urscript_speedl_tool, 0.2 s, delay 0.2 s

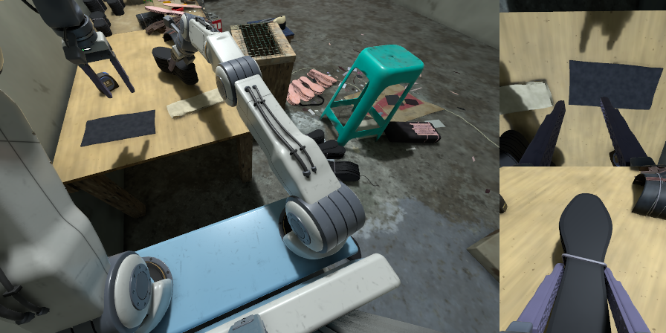R -299 409 758, -54 70 47, 66 0 75, 53. L -372 322 463, -5 99 11, -91 0 -42, 50. Camera 899, 0 84 54, 100 0 0

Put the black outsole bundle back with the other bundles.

speedl(in_tool([-0.002, 0.002, -0.037, 0.03, 0.03, -0.03]), a=5) # right
rq_move(116) # right
speedl(in_tool([0.000, 0.000, 0.000, 0.00, 0.00, 0.00]), a=5) # left
rq_move(96) # left
